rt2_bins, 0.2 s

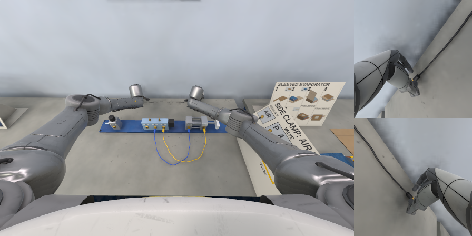R 809 -193 19, 0 -42 -91, 100 0 0, 14, tips 16 29 122, 18 72 124, 6 47 80, -11 43 71. L 822 328 19, 1 42 -91, -100 3 1, 14, tips 16 -29 122, 18 -72 123, 7 -47 80, -11 -44 71. Base. Head 0 53. Camera 133 1 713, 59 0 -80, 0 -100 0

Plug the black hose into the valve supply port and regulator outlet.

0 128 128 121 128 128 128 220 128 128 128 128 128 128 128 128 128 128 128 128 128 128 121 128 127 127 220 128 128 128 128 128 128 128 128 128 128 128 128 128 128 128 128 128
